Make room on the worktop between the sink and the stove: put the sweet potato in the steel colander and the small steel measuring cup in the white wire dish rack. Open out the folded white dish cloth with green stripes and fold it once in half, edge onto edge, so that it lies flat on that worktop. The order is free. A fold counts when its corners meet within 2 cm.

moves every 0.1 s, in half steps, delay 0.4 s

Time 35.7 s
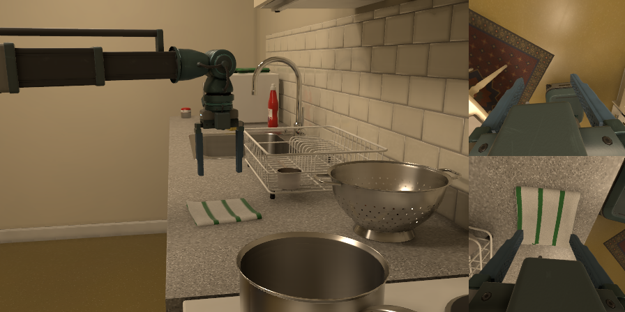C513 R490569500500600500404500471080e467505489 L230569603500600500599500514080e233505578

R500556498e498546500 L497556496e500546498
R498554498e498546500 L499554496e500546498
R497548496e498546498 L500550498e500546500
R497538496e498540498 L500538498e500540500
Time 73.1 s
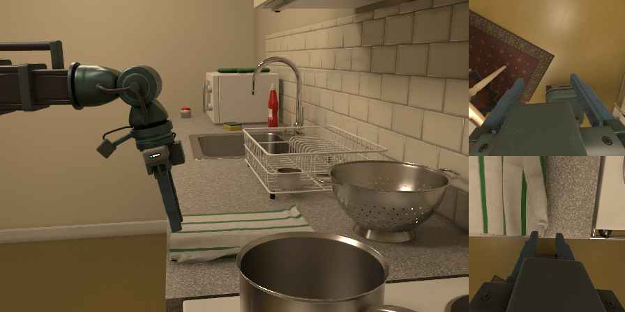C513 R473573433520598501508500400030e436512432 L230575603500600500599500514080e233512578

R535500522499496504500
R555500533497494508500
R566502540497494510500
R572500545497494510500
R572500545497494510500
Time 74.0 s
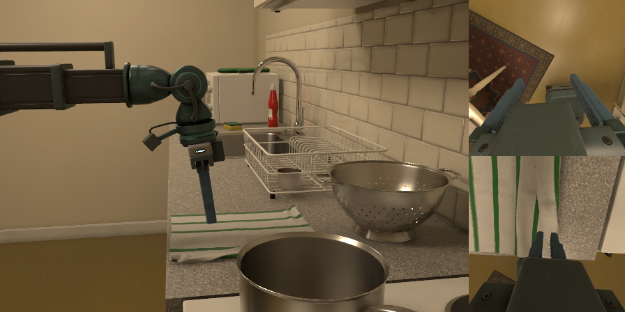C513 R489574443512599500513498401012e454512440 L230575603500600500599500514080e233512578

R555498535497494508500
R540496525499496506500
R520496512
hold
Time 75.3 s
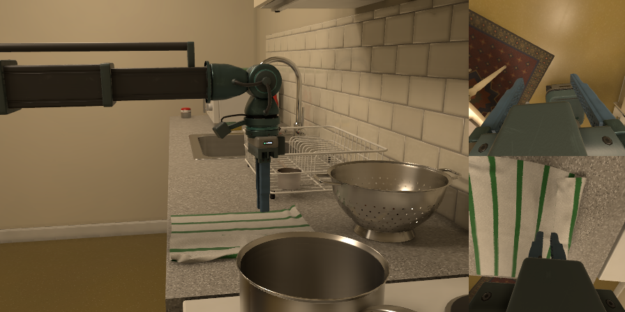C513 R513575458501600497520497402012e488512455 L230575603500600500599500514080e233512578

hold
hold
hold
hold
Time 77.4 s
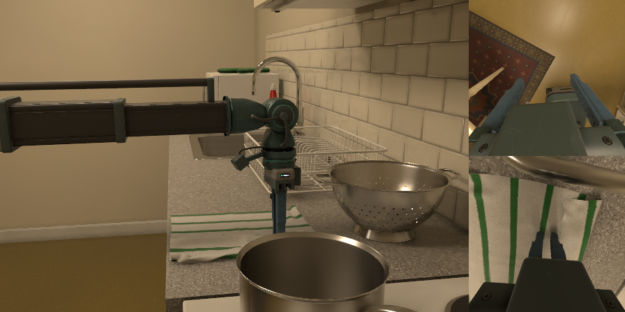C513 R520591460501600497520497402012e495528458 L230591603500600500599500514080e233528578

R502498482
R502498482502500500537
R502498484
R504498483500500500521
R504498481
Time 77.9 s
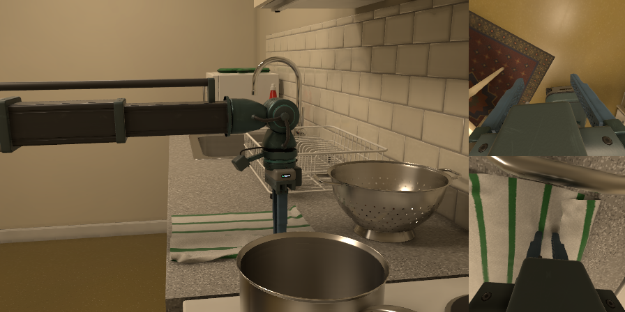C513 R520591459501600497520497402016e495528457 L230591603500600500599500514080e234528578

R504498483500500500514
R503498479
R502498484
R500498486
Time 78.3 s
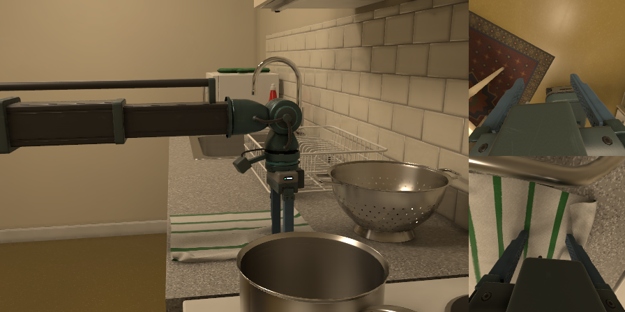C513 R521591456500600499520499402066e496528453 L230591603500600500599500514080e234528578

R501498492
hold
hold
R499496496
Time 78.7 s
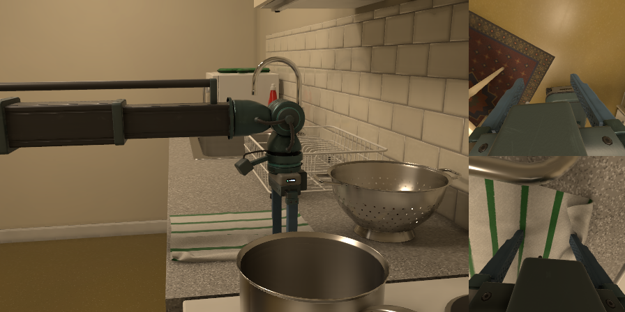C513 R522591453500600499521499402080e497528450 L230591603500600500599500514080e233528578

R499488496e500490502 L500488498e500490500
R499470496e500474502 L498470498e500474500
R499454496e500458502 L498456498e500458500
R497450496e500456500 L498452498e500456500
R498460498e500464500 L498462498e500464500
R498478498e500480500 L498478498e500480500
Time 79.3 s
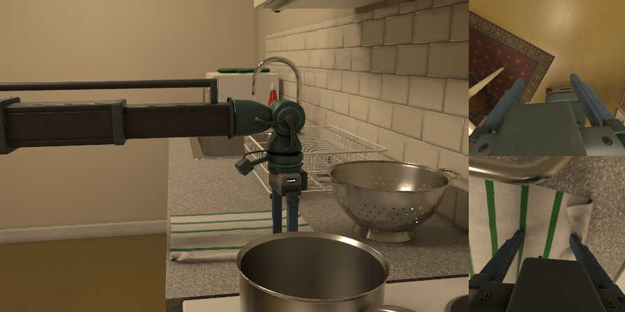C513 R522591452500600499520499402080e497528450 L230591603500600500599500514080e234528578

hold
hold
R492498487498506500460
R489496475496510499460
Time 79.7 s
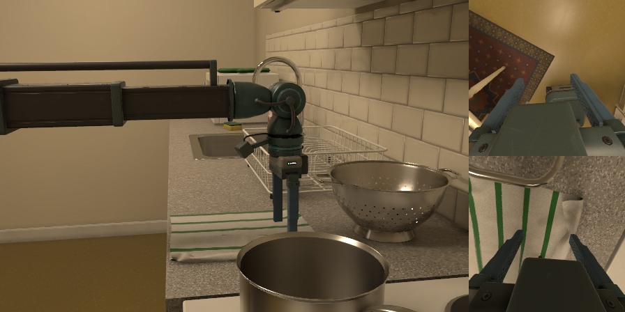C513 R522583452500600498520498402080e497519450 L230583603500600500599500514080e234519578

R489496479496508499460
hold
R498496498500500500460
R500496500500500500460
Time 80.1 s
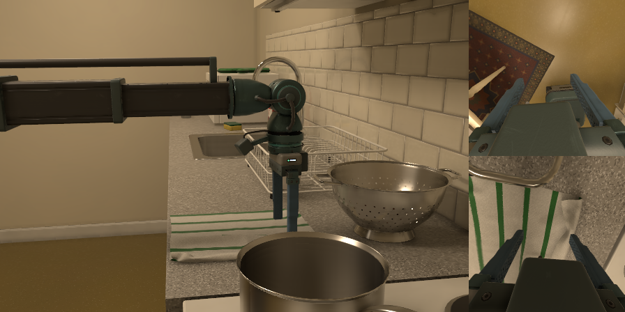C513 R522582451500600498519498402080e497519450 L230581603500600500599500514080e233519578

R500496498500500500471
hold
R498496498
hold
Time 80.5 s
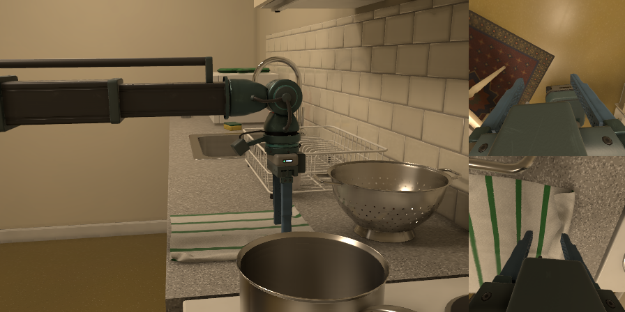C513 R520582449501600496516496401041e495519448 L230581603500600500599500514080e233519578

hold
hold
hold
hold
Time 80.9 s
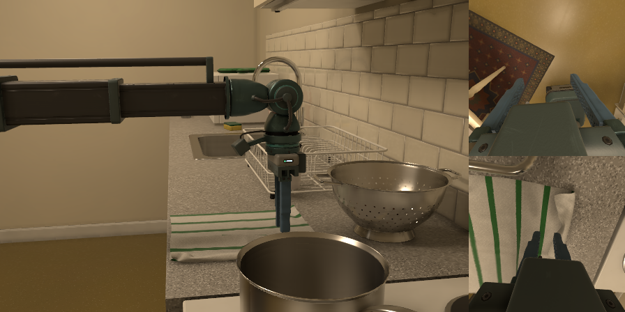C513 R521582449501600496516496401023e495519449 L230581603500600500599500514080e233519578

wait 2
R496502497 L498502498
R496514497e500518498 L498516498e500518500
R498530498e500534498 L498532498e500534500
R500540500e502542500 L500542500e500542500
R500538500e502542500 L500540500e500542500
R498526498e500528500 L498526498e500528500
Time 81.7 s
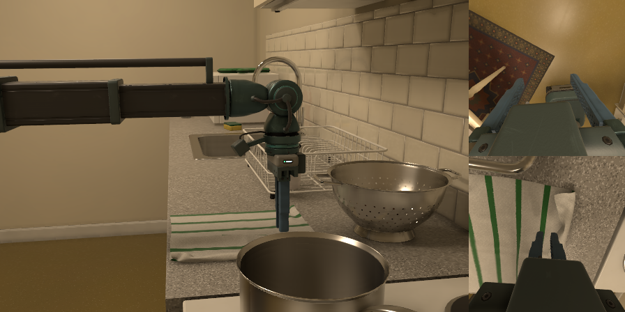C513 R520582449501600496516496401012e495519449 L230582603500600500599500514080e233519578

hold
hold
hold
hold
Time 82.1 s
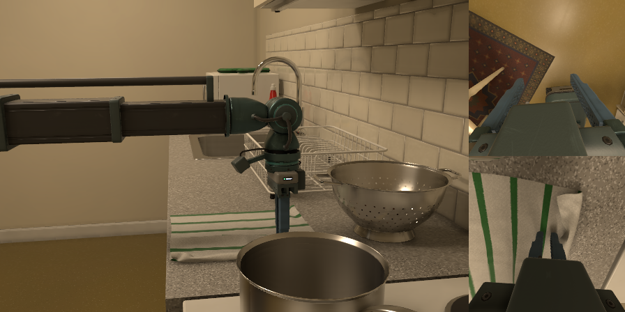C513 R521590449501600496516496401012e495527449 L230590603500600500599500514080e234527578

R501498492502500500514
R502498486502500500527
R501498480
R502498482502500500537
R502498484
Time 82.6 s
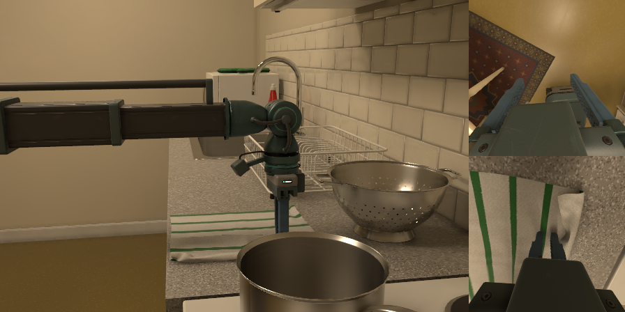C513 R520591449501600496516496401012e495528448 L230591603500600500599500514080e233528578

R502498484500500500522
R502498482
R502498484500500500514
R501498480
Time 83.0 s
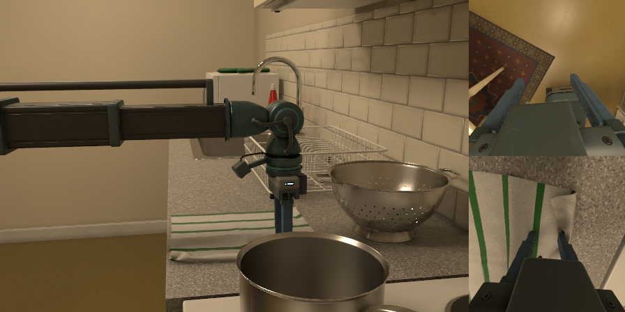C513 R521591446501600498515498401045e496528445 L230591603500600500599500514080e233528578

R502498484
R500498488
hold
hold
